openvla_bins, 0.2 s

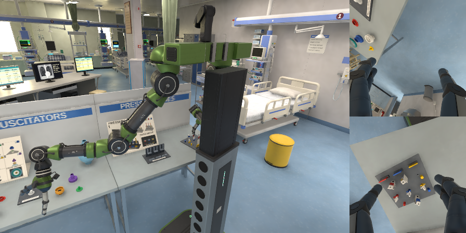R 229 142 1717, -2 92 39, -94 12 -33, 110, tips 0 -64 146, 12 63 147, -12 63 147. L -660 400 888, -47 86 19, 82 50 -28, 126, tips 0 75 145, 12 -73 147, -12 -73 147. Base. Camera 1717, 2 -92 -39

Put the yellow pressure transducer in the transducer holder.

129 126 132 141 139 134 221 128 128 128 128 128 128 128 128 128 128 128 128 128 128 128 255 128 128 128 128 128 128 128 128 128 128 128 128
